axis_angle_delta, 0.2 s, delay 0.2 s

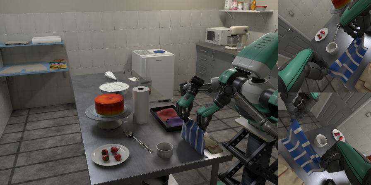R 496 -58 989, 1 0 -100, 93 36 1, 0, tips 14 37 125, 20 49 125, 4 50 125, -13 47 122, -27 49 109. L 497 111 1019, 2 0 -100, -93 35 -2, 0, tips 15 -37 125, 21 -49 125, 3 -47 126, -12 -47 122, -28 -49 109. Base. Camera 1156 1021 1594, -32 -89 -34, -94 34 -1

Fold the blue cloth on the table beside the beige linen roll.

right position: 2.4 -0.2 -1.2; rotation: 0.19 -0.96 -0.20 0.1; thumb: 0.3 2.0 -0.8; index: -0.1 -1.1 -0.5; middle: 0.0 -0.5 -0.3; little: -0.1 0.1 0.0
left position: 2.3 0.0 -1.0; rotation: -0.02 -1.00 0.00 0.1; thumb: 0.2 -1.9 -0.7; index: -0.2 1.1 -0.4; middle: 0.2 0.4 -0.3; ring: 0.0 -0.1 0.0; little: 0.0 -0.1 0.0
